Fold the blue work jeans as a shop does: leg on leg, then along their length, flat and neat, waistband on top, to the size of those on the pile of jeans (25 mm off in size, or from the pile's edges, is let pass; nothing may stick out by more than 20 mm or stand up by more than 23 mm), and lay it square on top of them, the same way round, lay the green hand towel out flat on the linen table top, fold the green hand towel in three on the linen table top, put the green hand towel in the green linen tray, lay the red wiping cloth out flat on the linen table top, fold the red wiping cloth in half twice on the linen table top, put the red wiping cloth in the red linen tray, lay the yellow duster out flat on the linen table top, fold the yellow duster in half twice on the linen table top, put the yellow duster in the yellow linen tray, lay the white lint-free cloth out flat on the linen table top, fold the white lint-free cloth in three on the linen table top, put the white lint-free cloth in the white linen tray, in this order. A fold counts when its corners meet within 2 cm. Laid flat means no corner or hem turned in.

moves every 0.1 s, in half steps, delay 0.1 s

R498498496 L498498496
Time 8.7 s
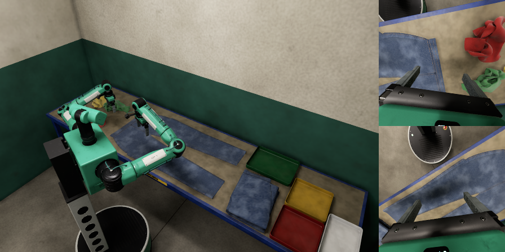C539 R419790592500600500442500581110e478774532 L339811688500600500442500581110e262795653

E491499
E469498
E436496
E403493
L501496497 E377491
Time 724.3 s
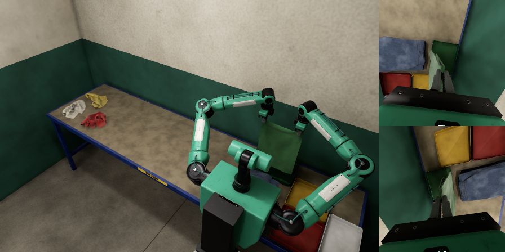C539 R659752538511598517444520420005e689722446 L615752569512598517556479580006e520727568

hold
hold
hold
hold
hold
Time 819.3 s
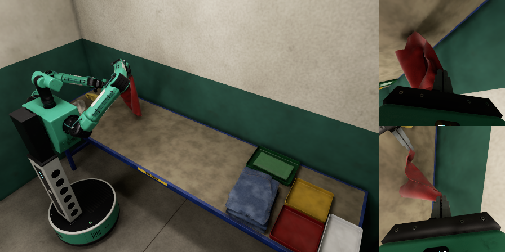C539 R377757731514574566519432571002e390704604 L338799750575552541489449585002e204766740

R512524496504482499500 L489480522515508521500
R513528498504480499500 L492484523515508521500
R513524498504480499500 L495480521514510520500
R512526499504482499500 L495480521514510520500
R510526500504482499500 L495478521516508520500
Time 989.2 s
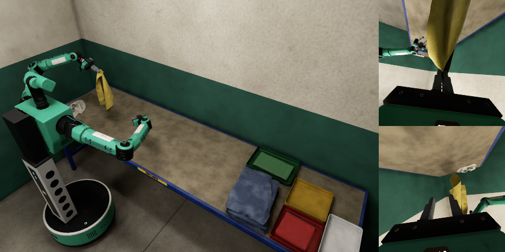C539 R392810657448531579417500445036e402772524 L321743718583550475529500596003e187744733

hold
hold
hold
hold
hold
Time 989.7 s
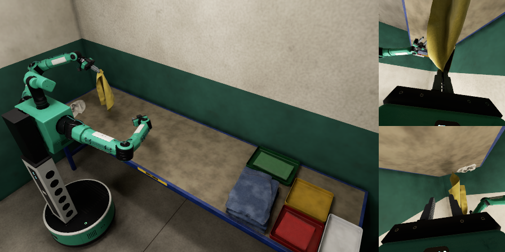C539 R392810657448531579417500445036e402773524 L321743718583550475529500596003e187744733

hold
hold
hold
hold
hold
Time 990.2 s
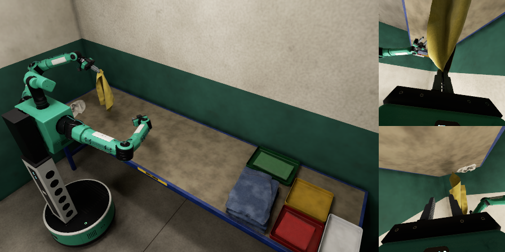C539 R392810657448531579417500445036e402773524 L321743718583550475529500596003e187744733

hold
hold
hold
hold
hold
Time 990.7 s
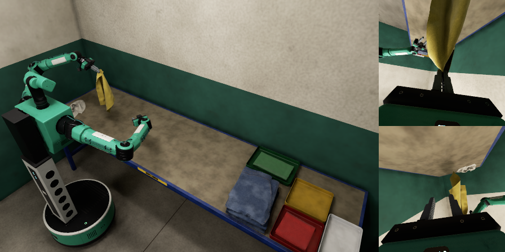C539 R392810657448531579417500445036e402773524 L321743718583550475529500596003e187744733

hold
hold
hold
hold
hold
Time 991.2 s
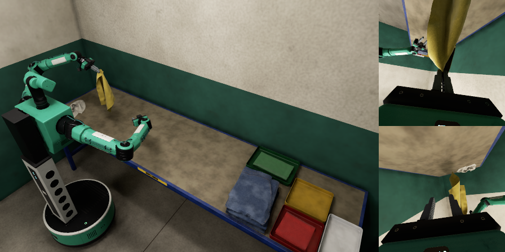C539 R392810657448531579417500445036e402773524 L321743718583550475529500596003e187744733

hold
hold
hold
hold
hold
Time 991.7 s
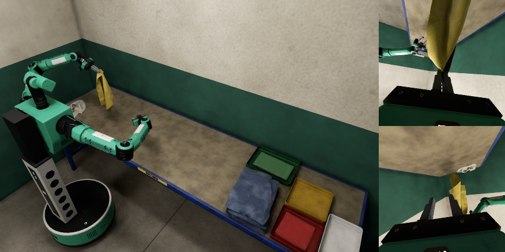C539 R392810657448531579417500445036e402773524 L321743718583550475529500596003e187744733

hold
hold
hold
hold
hold
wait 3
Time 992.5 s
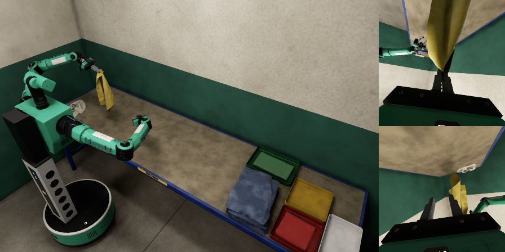C539 R392810657448531579417500445036e402773524 L321743718583550475529500596003e187744733

hold
hold
hold
hold
hold
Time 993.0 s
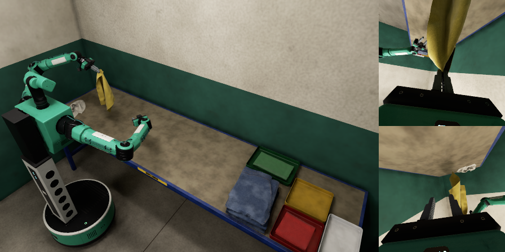C539 R392810657448531579417500445036e402773524 L321743718583550475529500596003e187744733

hold
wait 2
R489496505501500502500 L498498501501494497500
R482496512501502502500 L499496503501488497500
R473494518501504502500 L498496504501482497500
R468494521504504502500 L499496506501478497500
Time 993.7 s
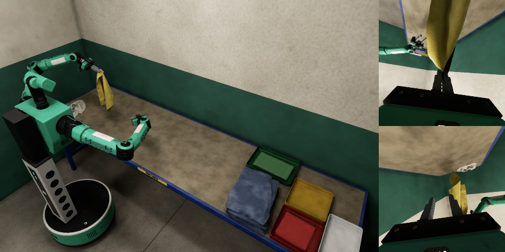C539 R390810659448530580416500446036e402773525 L322743718585549480523500597003e186743733

R468494524504504502500 L499494506501478497500
R469496525504504502500 L500494507501478497500
R468494524 L500496507499478496500e492470488
R468494524503504501500 L500496507499478496500
R466492525504504502500 L499494506501478497500
